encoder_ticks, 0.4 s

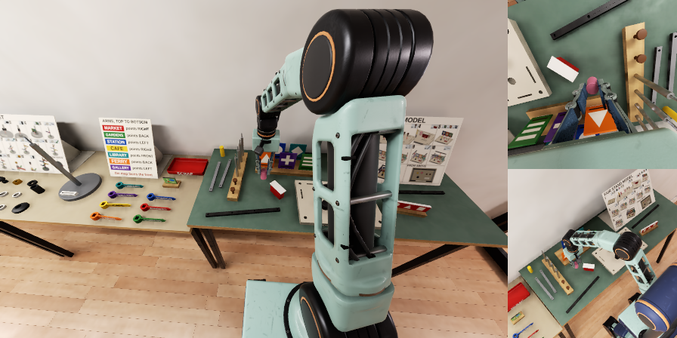R joints -14 26 1 101 -1 53 16, 502 129 103, 0 0 -100, 1 100 0, 25. Torso joints 280. Base. Camera 1 140 618, 70 4 -72, 6 -100 0
1886,2340,2063,3198,2040,2652,2231,25,280,0,0,2048

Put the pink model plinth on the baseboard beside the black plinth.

2002,2256,2035,3263,2053,2673,2083,13,280,0,0,2048
